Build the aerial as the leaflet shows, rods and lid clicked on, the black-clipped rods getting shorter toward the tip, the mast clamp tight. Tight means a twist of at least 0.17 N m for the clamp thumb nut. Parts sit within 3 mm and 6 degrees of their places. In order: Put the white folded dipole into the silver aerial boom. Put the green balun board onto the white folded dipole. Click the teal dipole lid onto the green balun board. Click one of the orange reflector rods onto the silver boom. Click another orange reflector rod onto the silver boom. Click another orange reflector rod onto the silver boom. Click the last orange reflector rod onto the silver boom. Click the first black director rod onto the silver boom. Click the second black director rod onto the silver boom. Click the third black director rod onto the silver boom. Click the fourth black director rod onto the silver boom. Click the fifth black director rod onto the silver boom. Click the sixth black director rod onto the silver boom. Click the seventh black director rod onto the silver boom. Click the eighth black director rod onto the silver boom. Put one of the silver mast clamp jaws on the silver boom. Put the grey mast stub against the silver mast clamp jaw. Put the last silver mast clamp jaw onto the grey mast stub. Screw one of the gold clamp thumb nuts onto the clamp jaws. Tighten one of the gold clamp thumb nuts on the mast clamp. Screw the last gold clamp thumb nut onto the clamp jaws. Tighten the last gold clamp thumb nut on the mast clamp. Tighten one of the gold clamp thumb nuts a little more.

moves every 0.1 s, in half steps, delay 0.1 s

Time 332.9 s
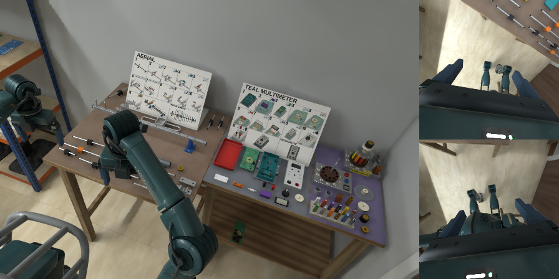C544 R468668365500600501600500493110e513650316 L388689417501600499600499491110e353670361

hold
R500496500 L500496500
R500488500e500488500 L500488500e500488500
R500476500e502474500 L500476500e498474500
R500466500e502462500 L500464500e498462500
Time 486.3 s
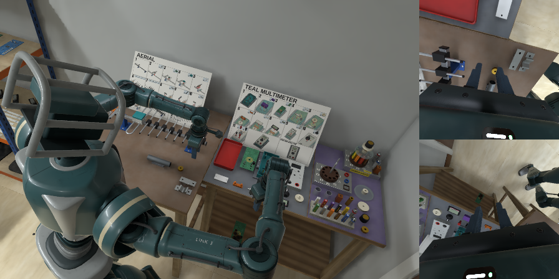C544 R577722390500600499409499458032e551666318 L514740460497600500466499406033e444677476

L471542413500500498500
L473542412
L475540418
L478540426498500500500e514518484
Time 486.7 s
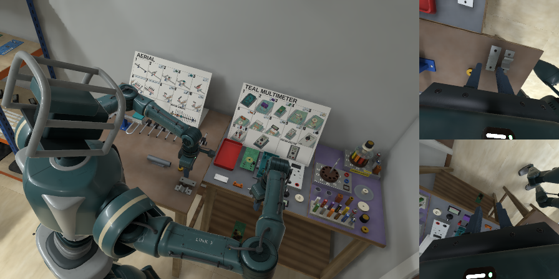C544 R577722390500600499409500458032e551666318 L508749441498600501466500406033e444682476

L487534449e514512484
L493526475
L497514492
L500504498
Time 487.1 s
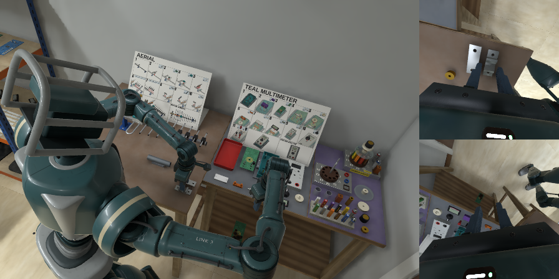C544 R577722390500600499409500458032e551665318 L505756431498600500466499406033e447685473

hold
hold
L500510500
L500520498
L498524496
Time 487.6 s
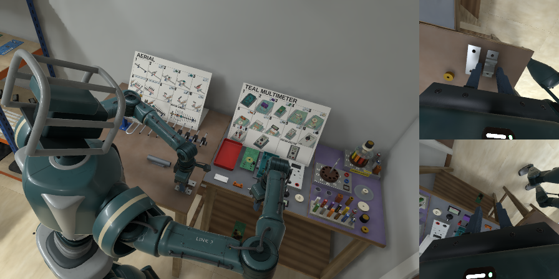C544 R577722390500600499409500458032e551665318 L505757431498600500466499406033e447686473

L498524496
L498520498
L500516500
hold
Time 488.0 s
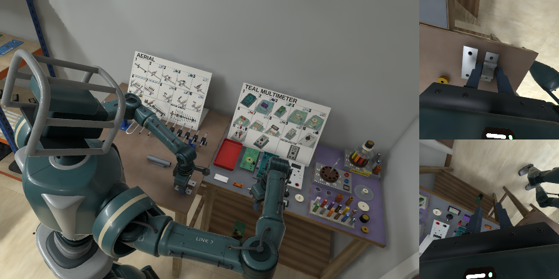C544 R577722390500600499409500458032e551665318 L505762430498600500466499406033e447689472

L500502500
L500500500500500498481
hold
hold
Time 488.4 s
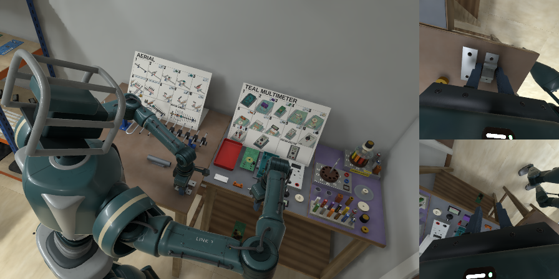C544 R577722390500600499409500458032e551665318 L505763431499600500466499406033e447689472

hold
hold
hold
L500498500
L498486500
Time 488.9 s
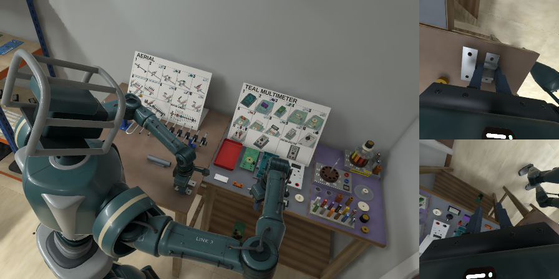C544 R577722390500600499409500458032e551665318 L505763431499600500466499406025e447689472

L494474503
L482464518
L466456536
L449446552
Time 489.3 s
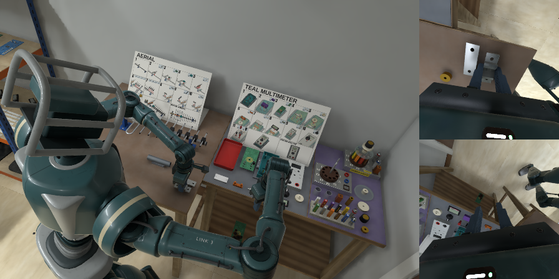C544 R577722390500600499409499458032e551665318 L503758432499600500466499406026e445687475

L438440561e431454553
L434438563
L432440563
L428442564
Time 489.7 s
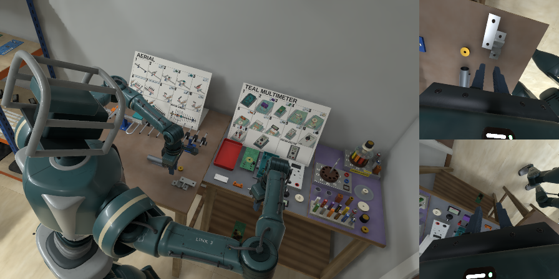C544 R576722390500600499409499458032e551665318 L491745444500600500466500406014e430678486

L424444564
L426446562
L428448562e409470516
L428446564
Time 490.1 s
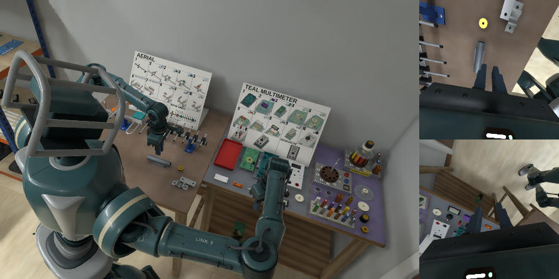C544 R576722390500600499409499458032e551665318 L475733458500600500466500406014e409672493

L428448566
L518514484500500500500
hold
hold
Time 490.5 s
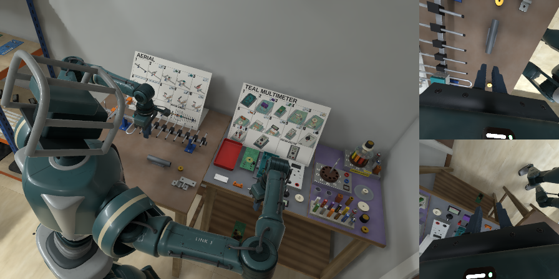C544 R576721391500600499409500458032e551665318 L466726466501600499466500406014e397669494

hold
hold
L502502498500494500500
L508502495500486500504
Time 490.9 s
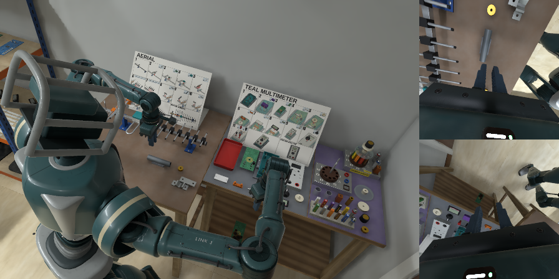C544 R576721390500600499409500458032e551665318 L469728463500600500466500406014e402670494

L511504491500476500500
L517508488500466500522e522498498
L522512484500462500500e532498495
L526516479500462500533e534500494
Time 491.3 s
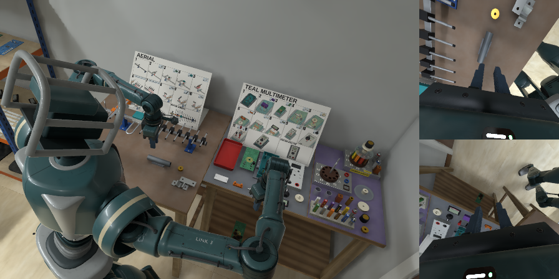C544 R576722390500600499409500458032e551665318 L472729461500600500483500402026e405670494

L526518477500462500500
L526520475500462500534
L527522473500462500500
L529522473500462500521
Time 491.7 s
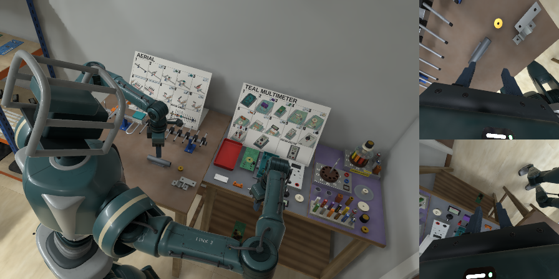C544 R577722390500600499409500458032e551665318 L477733456500600500512500401062e413671492

L529522473498462500500
L531522473500462500500
L533524470500462498500
L533526468500462498500
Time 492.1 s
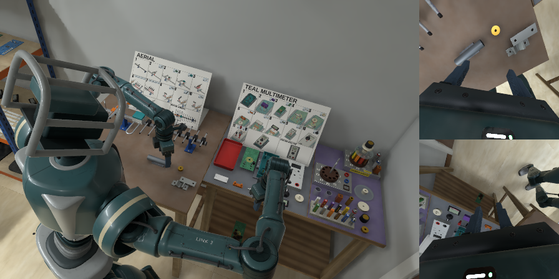C544 R576722390500600499409500458032e551665318 L484738450499600499540500408083e422674490

L533526470500462500500e544512479
L533528470500462500500e540512480
L533526472500462500500e540512478
L534526474500462500500
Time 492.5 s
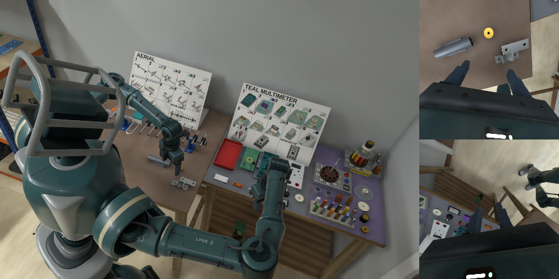C544 R577722390500600499409500458032e551665318 L491744443500600499565500424083e431677485

L532528475500462498500
L530528475500462498500
L526526477500462500500
L518524482498466500500
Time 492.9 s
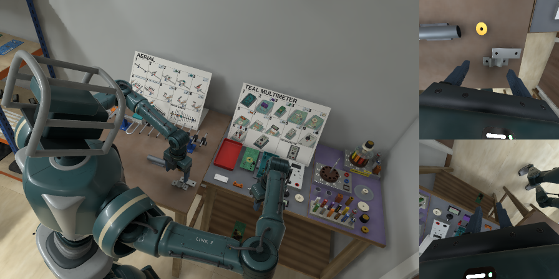C544 R577722390500600499409500458032e551665318 L499750437500600499584499446083e439681480

L509522491500476498500
L504520498500486498500
L502514500500494500500
hold
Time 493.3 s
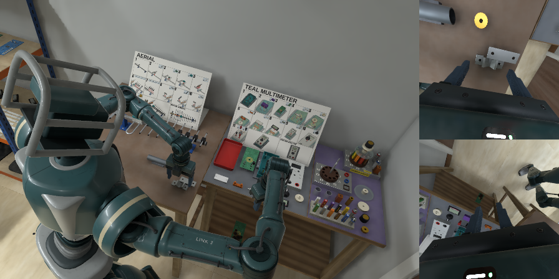C544 R576722390500600499409500458032e551665318 L501755435501600499593499463083e441685478

hold
hold
L500510500
L500520500
